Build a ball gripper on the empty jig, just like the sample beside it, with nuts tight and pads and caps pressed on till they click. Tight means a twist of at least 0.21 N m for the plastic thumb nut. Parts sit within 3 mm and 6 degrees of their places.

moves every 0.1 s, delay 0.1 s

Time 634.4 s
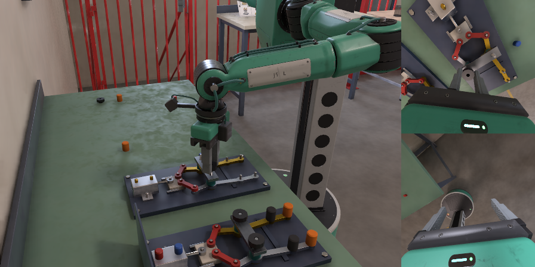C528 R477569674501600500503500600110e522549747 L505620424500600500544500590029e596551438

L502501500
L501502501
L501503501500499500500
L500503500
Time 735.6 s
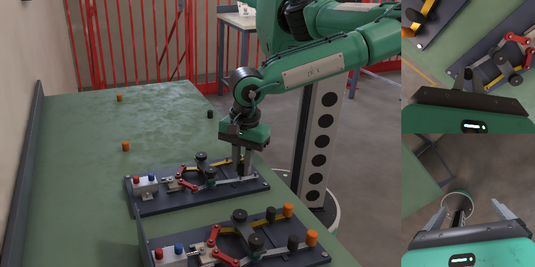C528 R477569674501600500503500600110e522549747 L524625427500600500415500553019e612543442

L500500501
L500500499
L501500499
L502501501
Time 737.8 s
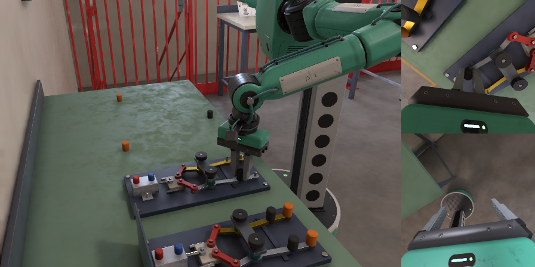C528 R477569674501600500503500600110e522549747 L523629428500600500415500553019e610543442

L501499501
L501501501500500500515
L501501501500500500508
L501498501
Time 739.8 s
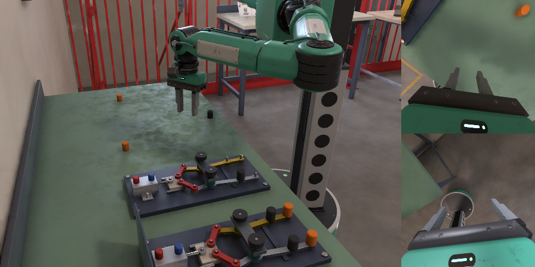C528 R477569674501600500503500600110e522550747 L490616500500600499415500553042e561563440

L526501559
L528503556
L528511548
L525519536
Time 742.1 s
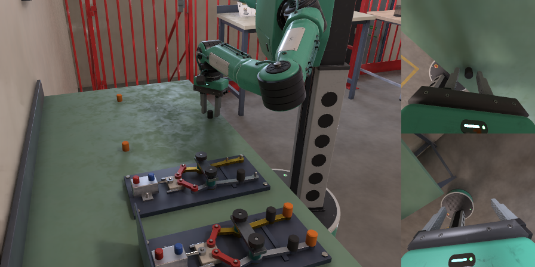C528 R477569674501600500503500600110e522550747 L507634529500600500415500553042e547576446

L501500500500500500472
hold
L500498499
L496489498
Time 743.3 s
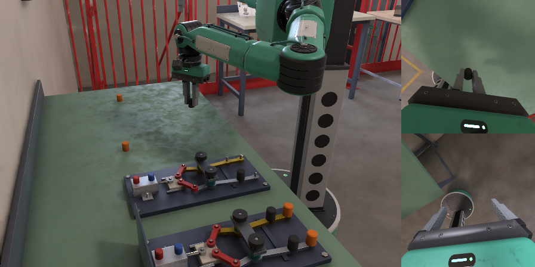C528 R477569674501600500503500600110e522550747 L491614504501600500415500553019e556565441

L502498437
L512500440
L520501442
L527499445
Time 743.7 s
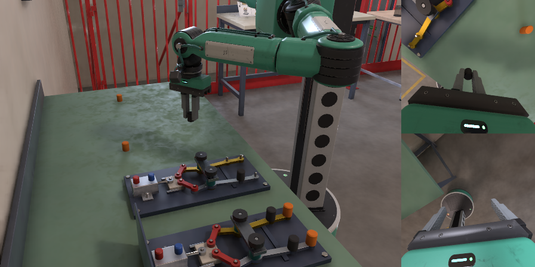C528 R477569674501600500503500600110e522550747 L493614477500600500415500553019e574559437

L532498448
L537499451
L538503457e545484506
L533510468e535489506
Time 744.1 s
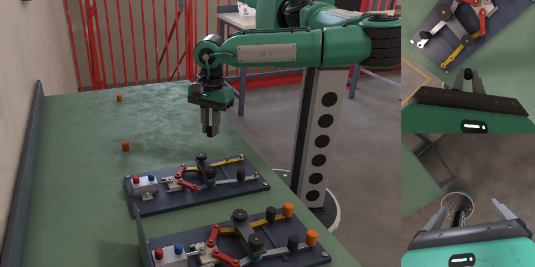C528 R477569674501600500503500600110e522550747 L507614455500600500415500553019e596549438

L526518480e523492505
L514520491e509495502
L505517498e500500500
L501510501e496499499
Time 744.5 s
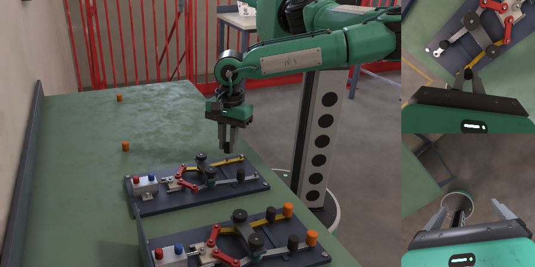C528 R477569674501600500503500600110e522549747 L516623448500600500415500553019e606545440

hold
hold
hold
hold
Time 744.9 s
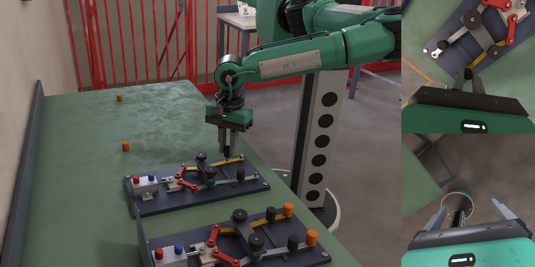C528 R477569674501600500503500600110e522549747 L516624448500600500415500553019e606545440

hold
L500498501
L500498502
hold
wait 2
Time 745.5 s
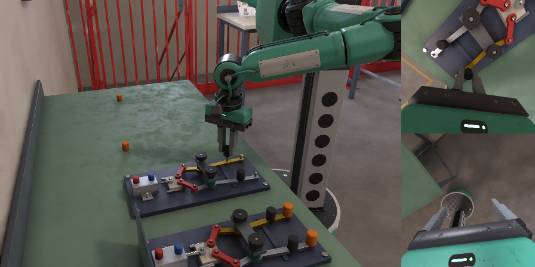C528 R477569674501600500503500600110e522549747 L516624448500600500415500553019e606545440

L501501501
L500502501
L500502501
L501501501
L501501501
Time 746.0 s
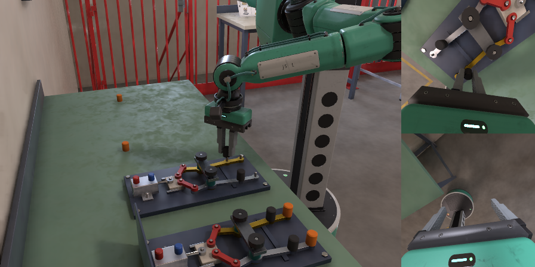C528 R477569674501600500503500600110e522549747 L516625448500600500415500553019e605545440

L501502501
hold
L501501499
L502501500
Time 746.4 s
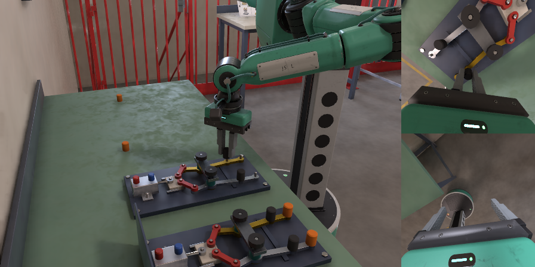C528 R477569674501600500503500600110e522549747 L516626448500600500415500553019e605545440

L502501501
L502503501
L501505501
L501506501
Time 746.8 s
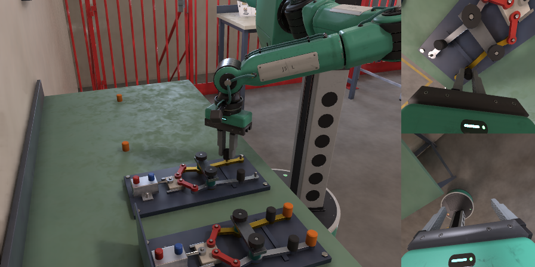C528 R477569674501600500503500600110e522549747 L516627448500600500415500553019e605545440

L501505501
L501505501
L501506501
hold
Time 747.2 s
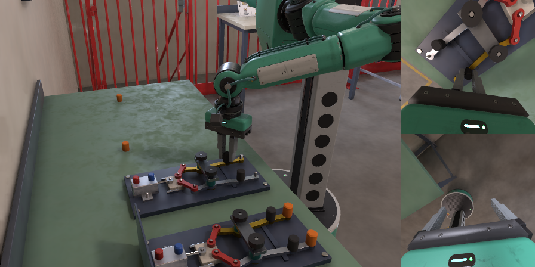C528 R477569674500600500503500600110e522549747 L516629448500600500415500553019e605545440

hold
hold
hold
L501503500
L501500500
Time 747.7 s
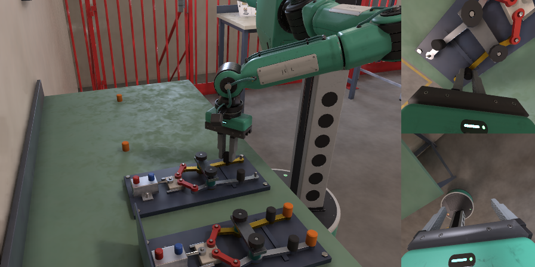C528 R477569674501600500503500600110e522549747 L516629449500600499415500553019e604545440

L501497500
L501495500
hold
L501496501
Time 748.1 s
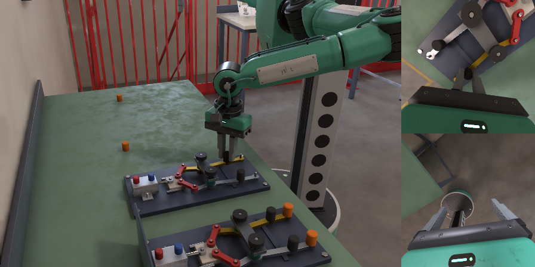C528 R477569674501600500503500600110e522549747 L516628448501600500416500553019e605545440

hold
hold
L501500501
L501501500500500501514
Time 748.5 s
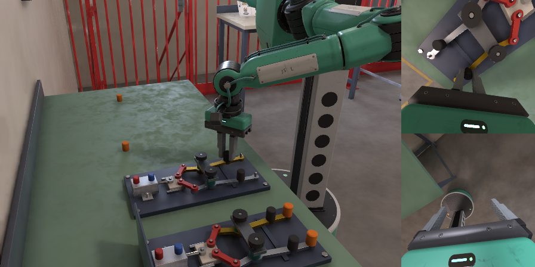C528 R477569674501600500503500600110e522549747 L516628448500600500415500553019e605545440

L501501500500500500508
L501500501500500500500
L501499501
L501497500
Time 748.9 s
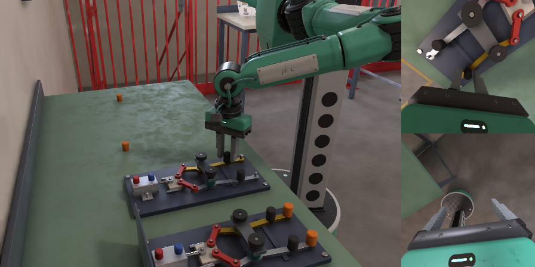C528 R477569674501600500503500600110e522549747 L516628448500600500415500553027e605545440

L501486500
L498475502500500500515
L482470508
L463473515
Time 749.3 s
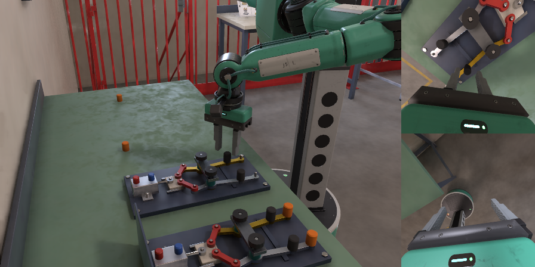C528 R477569674500600500503500600110e522549747 L515621449500600500415500553042e606545440

L449485520
L442495522
L439498522
L440498522
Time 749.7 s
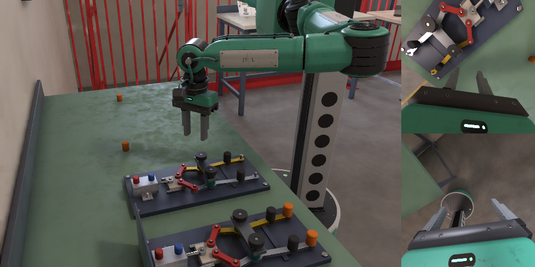C528 R477569674501600500503500600110e522549747 L492616457500600500415500553042e586553437

L441498523
L440499523
L439499522
L439501522e437513523
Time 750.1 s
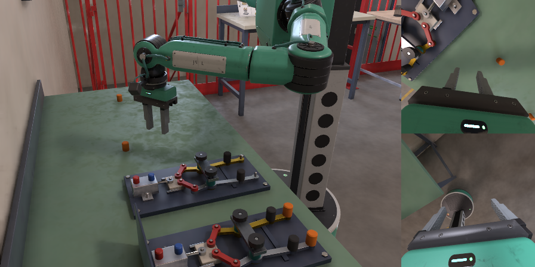C528 R477569674500600500503500600110e522549747 L462616467501600500415500553042e552566442

L448509519e447509523
L459516516
L477522509
L492522504
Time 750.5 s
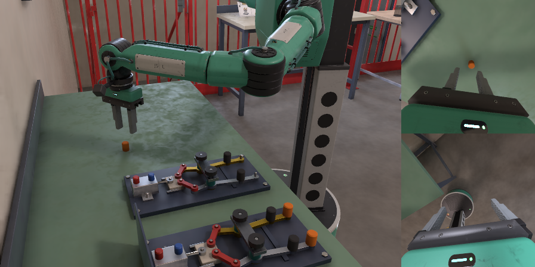C528 R477569674501600500503500600110e522550747 L444621473501600500415501553042e536569449

L500514501
L501505500
hold
hold
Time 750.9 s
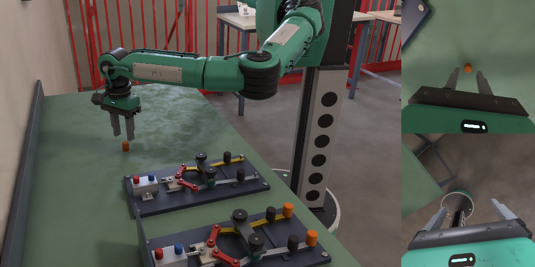C528 R477569674500600500503500600110e522549747 L443626474500600500415500553042e534571451

hold
hold
L502499499
hold
hold
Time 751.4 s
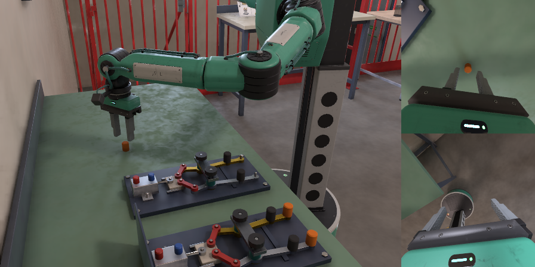C528 R477569674501600500503500600110e522550747 L444626473500600500415500553042e534571451

hold
L502506501
L502513501
L502516501
L502516502
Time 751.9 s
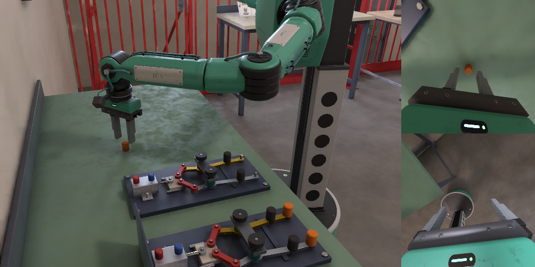C528 R477569674501600500503500600110e522550747 L444629474500600500415500553042e534572451

L501512501
L501507500500500500460
L501502500500500500460
L501500500500500500470
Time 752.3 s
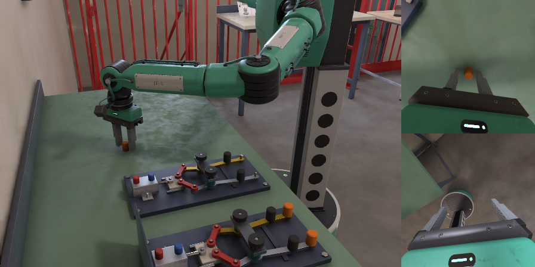C528 R477569674501600500503500600110e522550747 L444635474500600500415500553020e534574451

hold
L501497500
L502486500
L505473498
